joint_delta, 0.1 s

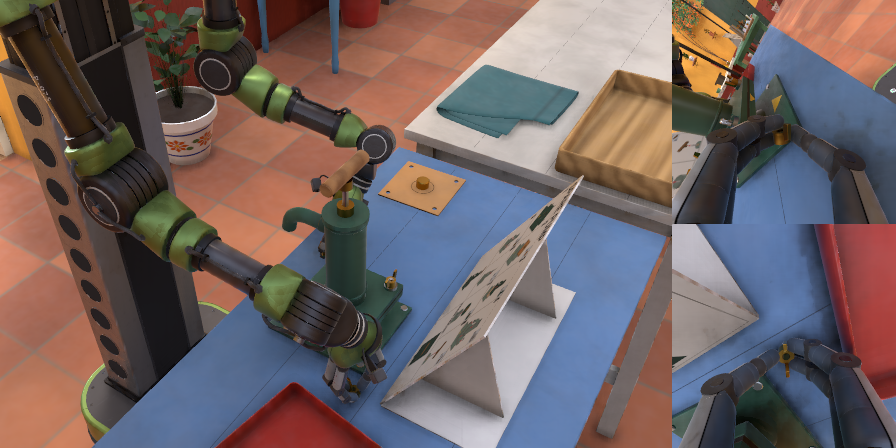R joints -4 15 64 39 -64 106, 576 -128 778, 0 0 -100, -42 -91 0, 8, tips 0 -13 144, 12 11 146, -12 12 146. L joints 14 -10 85 27 -96 -79, 363 108 803, 16 -90 -40, -53 26 -81, 6, tips 0 12 144, 12 -9 144, -12 -14 146. Torso joints 710. Base. Camera 953 -737 1737, -43 64 -64, 84 55 -1

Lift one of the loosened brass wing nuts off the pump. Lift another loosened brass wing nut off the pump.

R500500500500500500492t500508497i500494497m500492497 L531504475539486550494t500494499i500501500m500509497 B500500500
